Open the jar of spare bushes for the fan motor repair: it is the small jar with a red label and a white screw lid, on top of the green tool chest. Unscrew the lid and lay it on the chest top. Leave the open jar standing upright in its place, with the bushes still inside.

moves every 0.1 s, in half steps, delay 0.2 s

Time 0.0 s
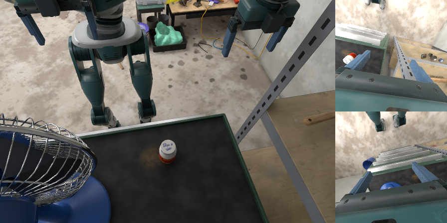C558 R445586355501600501598499521110e373552346 L553592355500600500598500520110e561537430

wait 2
Le490484501
Le481472500
R501502498500502500470 L497502501497504501460
R503506495500506496500e493496503 L491512499491512504460e504502517
R512512489499514490500e484490506 L484530499480528506461
R518518478498524485500e480496506 L472550503462548507500
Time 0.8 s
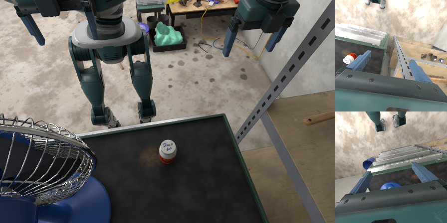C558 R445587354501600501598499521106e374552346 L553592355500600499598500519101e559534431

R524524473498530480500e478510501 L463560503452560505500
R526528469502534478500 L463558503452556501500
R526528467503534476500 L466554502454550497500
R525528468503534476500e484536492 L467550500456548496500
R524524473504530479500e485536493 L469544500460542492500
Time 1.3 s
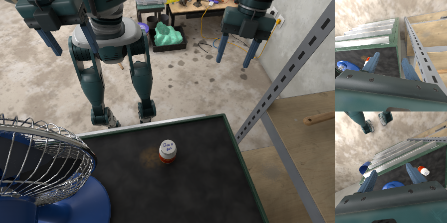C558 R451593348518598499598482495080e368555346 L545606356488593465596502473062e572560449

R523524474505528482500 L472540499464536489500
R520522472505526482500 L472538499464532489500
R520522475506526480500 L475536498468534487500
R526528469509532475500 L472530485473546471500
R533536459513540468500 L465524466478558456500
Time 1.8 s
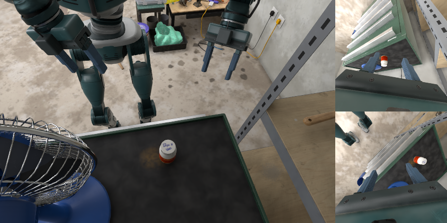C558 R457599340535594495588465469080e364563345 L537617356478577440579479443062e568604456

R530534460514536471500 L467516463487554454500e525442461
R520522472511526479500 L480506471498538466500e515468450
R515514484510518485500 L489498476503528476500
R514514485509516486500 L491498477504526479500
R513516482509516486500 L489500476505526477500
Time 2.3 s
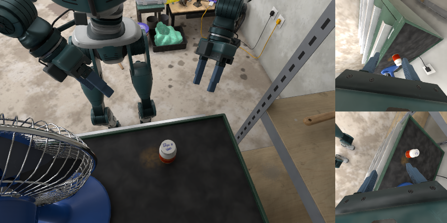C558 R464606332553585492567453443080e361571344 L530621349477576440540451422062e571597449

R515514481509516486500 L489498476505524477500
R520518475513520480500 L485496467506536471500
R531528465521530471500 L476494452511558460500
R538538455529536462500 L469494438517574451500
R541542450534538458500 L466492431519584451500
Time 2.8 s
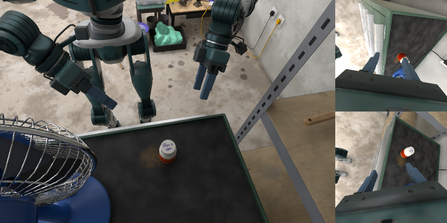C558 R469611326565575490546450426080e360580344 L526621341481585451499450413062e567606424

R543544451537536457500 L464490430522592455500e448458365
R545544455539532456500 L464488430523596460500e449430383
R545542460541528457500 L467490429521596466500e445418396
R543540466539524461500 L465494428522598473500e434420406
R539538475533520466500 L463502432522596481500e425426417
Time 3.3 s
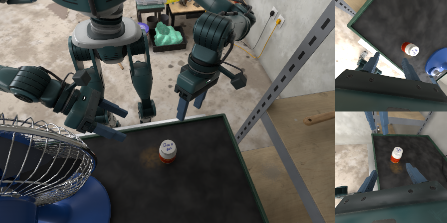C558 R479621315584553487506467406080e362595346 L517619325490597479426479437062e556597395

R535532486525514476500 L461510438515590488500e426446434
R528524494518508483500 L464516451509574494500
R520514498512506489500 L474518470503550499500
R510510499506504494500 L486514481499528502500
R504504500502502497500 L495508492497512501500
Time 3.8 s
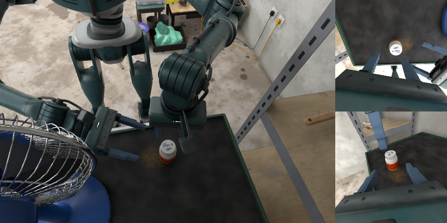C558 R490630309593532485485497401080e370612350 L507620308500600501401500516062e535581374

hold
hold
hold
R507502497 L498506499
R517506496 L497512501500500500500
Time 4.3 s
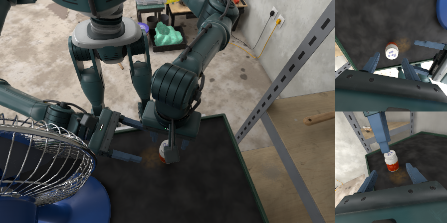C558 R490631309594530484483499401080e371613350 L506622306500600500403500525062e534582374

R532514494 L497520501500502500500
R544520490 L497526501500504500500
R553520491 L498528499
R555520492500500500484 L500524500500502500493
R549518493 L500518500
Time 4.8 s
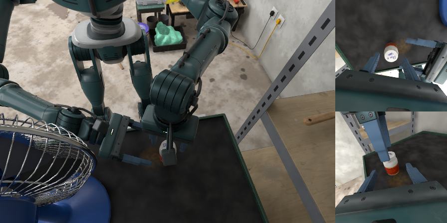C558 R498634307594530484484499401080e378615350 L505626306500600500404500526062e534584374

R539514494 L500516500
R527508495 L500512500
R514506497500500500468 L500508500500500500470
R506502499
hold
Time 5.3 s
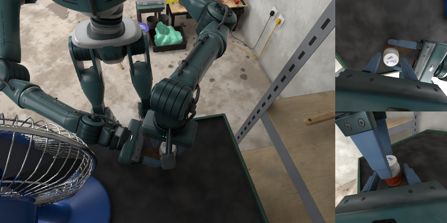C558 R509638305594530484484499401059e391617351 L505631306500600500404500527051e534586374

hold
hold
hold
R501500498500502500500 L500500500500484500500
L500500500500466500500
R501500498500506500500 L500500500500438500500
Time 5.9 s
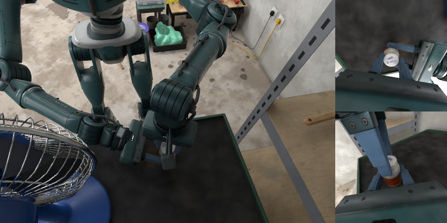C558 R509638305594530484484499401044e392617351 L505631306500600500403500526038e534586374

R499500497500512500500 L500500500500414500500
R499500497499512502500 L500500500500398500500
R499500497499512502500 L500500500500392500500e500502500
R499502497500510500500 L500500500500392500500
R499500497500508500500 L500500500500392500500
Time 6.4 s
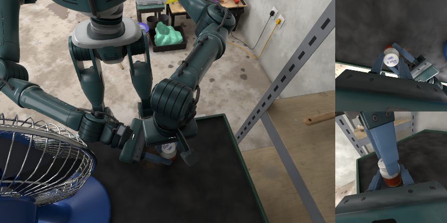C558 R509638305593531479478499402044e390614349 L505631306499600500409499458038e534588374

R499500497500508500500 L500500500500392500500
R499500497500510500500 L500500500500392500500
R500500500500510500500 L500500500501392498500
R500500500501510498500 L499500502501392498500e497502501
R501500498500508500500 L499500502500392500500
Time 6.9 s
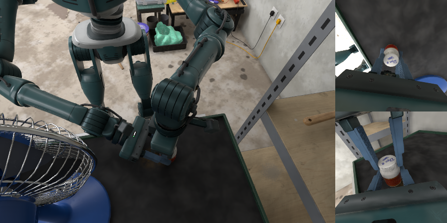C558 R509638305591530471470499405044e389612348 L505631306500600499486499401038e533590374

R499500497500508500500 L500498500500392500500
R499502497502510501500 L499500502502392501500
R499502497502510501500 L499500502500390500500
R500500496500510500500 L499498502500390500500
R500500496500510500500 L499498502500392500500e497506501
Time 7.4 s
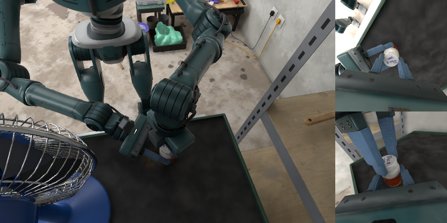C558 R509638305588530464462499407044e391621354 L505631305500600500576500435038e532592374

R500502496502510501500 L499500502502392501500e497504501
R500502496502510501500 L499500502502392501500
R500502496500510500500 L499500502500392500500
R498502496500510500500 L498500503500392500500
R499500497501510503500 L498500503502392501500
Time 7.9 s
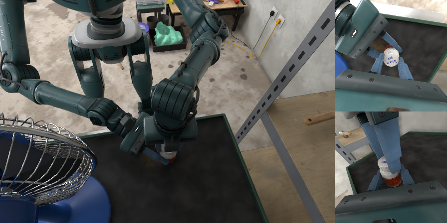C558 R509638304585530457455499411044e393627359 L505630305501600500596499530038e530594374

R500500496502510501500 L499498502502392501500
R500502496500510500500 L499500502500392500500e502502501
R500502496500510500500 L498500503500390500500e506496502
R502500497502508501500 L500500504502392501500e502500501
R500500496502508501500 L499500502502392501500
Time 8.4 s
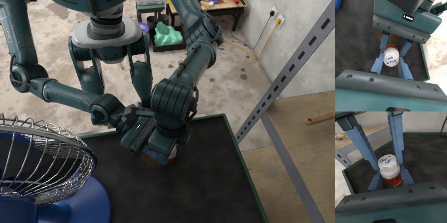C558 R509638304581530449447499415044e396632364 L505630305501600500526500596038e530596374

R499500497500508500500e521518527 L498500503502392501500
R499500497e525522535 L498500503500394500500
Re519514522 L501500503500408500500
L501500503502430501500
L499494502502460501500
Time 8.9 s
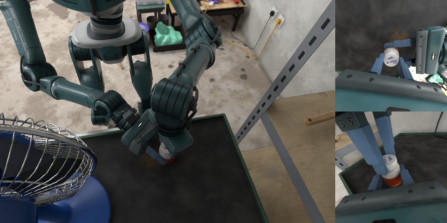C558 R509638304578530445442499418044e401636370 L505630306500600500434500575038e528598374

L499490502
hold
R501502498502500501500
hold
L501496503
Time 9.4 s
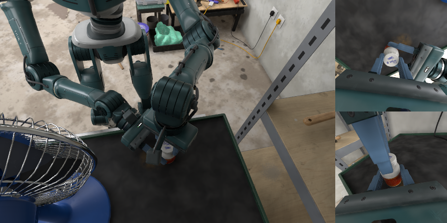C558 R508638303578529445442499418044e401636370 L505629306500600500417500556038e527599373

hold
L499496502
L499490502
L502482504500504500500
L519474512500514500500
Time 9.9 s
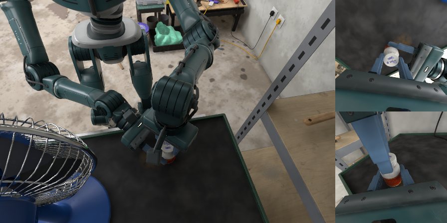C558 R509638303578530445442499418044e401636370 L505628306500600500417500556038e527598373

L541472521500526500500
L567488533500538500500e562494532
L582512542500548500500e585490549
L579538543502544501500e584488558
L565554536502534501500e566496553
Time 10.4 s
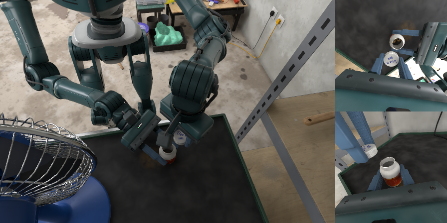C558 R509638303578530445442500418044e401637369 L518625313500600500436500577038e540596380

L544570523500520500500e540516542
L526576514500508500500e520530529
L515562507e506524516
L505542503
L502524501
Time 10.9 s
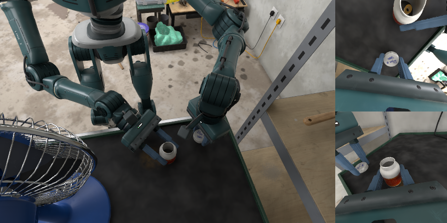C558 R509638303578530445442499418044e401636369 L529642319500600501450499586038e550600389

L500512500
L500506500
L500502500
hold
hold
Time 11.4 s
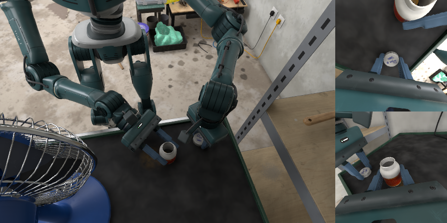C558 R509638303578530445442500418044e401636369 L529646319500600500449500586038e550601390

R500500500500500500522 L500500500500500500516
hold
hold
hold
hold
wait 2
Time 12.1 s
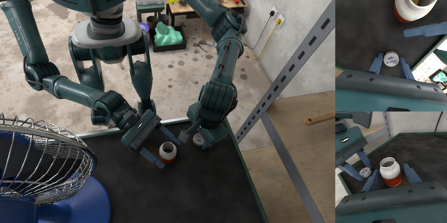C558 R509638303578530445442500418066e401636369 L529646319500600500449500586052e550601390

hold
R496498502 L499494502
R489496507 L499484502
R476492516e485520519 L498464506
R460486527e478530531 L496442510
R450476535e465530530 L494428525
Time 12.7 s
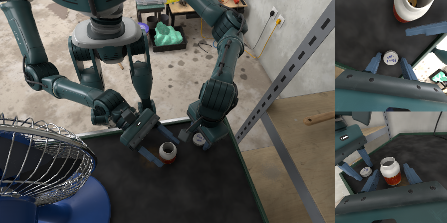C558 R507638304578530445442499418066e400637370 L529643319500600501449500586054e550601390

R446468537 L487426544e531460522
R451460533 L485434557e540446530
R461452525 L484446559e538446533
R472458518 L487462551e528460527
R484470511 L490476534e517472518
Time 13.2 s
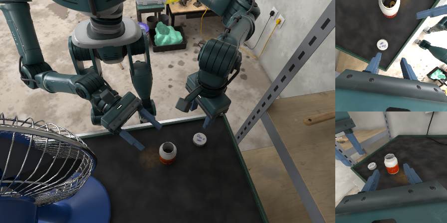C558 R493628314578530445442499418066e390643376 L526624331500600500449500586054e558589396

R492484505 L494488520e510484511
R497492501 L497494508
hold
R500500500
hold
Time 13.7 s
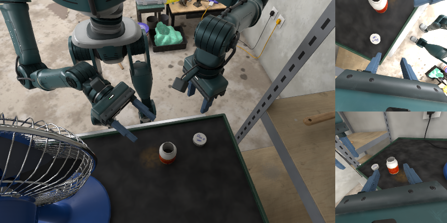C558 R491624315578530445442500418066e388642375 L525621336500600500449500586054e561585399

hold
hold
hold
hold
hold
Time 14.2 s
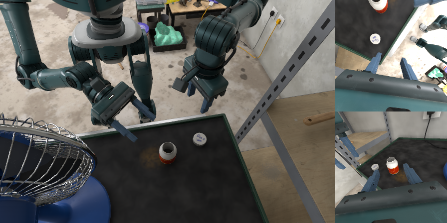C558 R491624315578530445442500418066e388643375 L525621336500600500449500586054e561585398

hold
hold
hold
hold
hold
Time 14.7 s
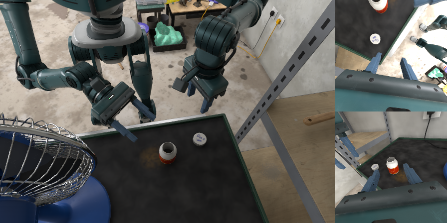C558 R491624315578530445442500418066e388643375 L525621336500600500449500586054e561585398

done
